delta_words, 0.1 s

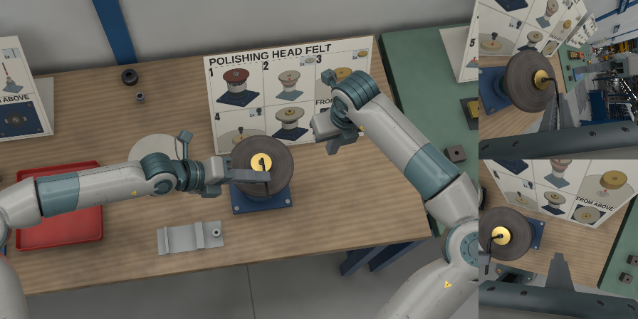R 214 1094 466, 0 100 0, 96 0 27, 0. L 52 1100 396, 85 50 16, 51 -86 1, 5. Base. Camera 1313, 0 93 37, 100 0 0

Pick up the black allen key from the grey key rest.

R right 0 tipaway 0 L away 1 tipaway 0 open 11 B500500500
